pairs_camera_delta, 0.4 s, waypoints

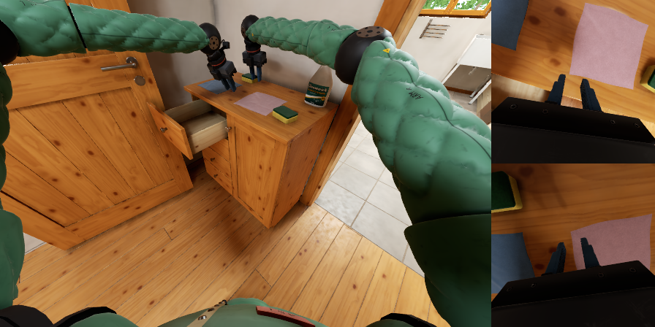R 56 -450 857, 15 56 81, 77 45 -46, 30. L -69 -348 747, 29 39 88, 78 43 -45, 30. Camera 1220, 0 -71 -70

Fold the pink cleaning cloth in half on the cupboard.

R: position x=+0 y=-2 z=-3 rotation rx=+0.5 ry=+0.1 rz=+0.0 | L: position x=+14 y=-5 z=+9 rotation rx=+1.5 ry=+1.2 rz=+0.7
